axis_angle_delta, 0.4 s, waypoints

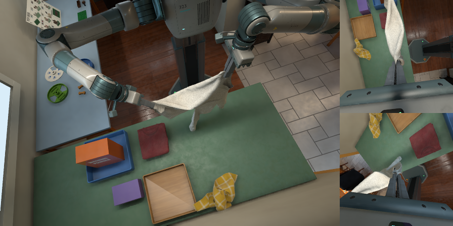R 501 -326 475, 0 45 -89, -61 -70 -35, 5. L 501 25 557, 0 -19 -98, -100 0 0, 3. Base. Camera 906 -202 1244, -40 -6 -91, 23 96 -16

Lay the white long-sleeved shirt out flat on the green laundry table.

right position: 0.1 0.8 -4.1; rotation: 0.99 -0.07 -0.14 3.1; gripper: 0.7
left position: 0.1 0.4 0.6; rotation: 1.00 -0.03 0.00 10.5
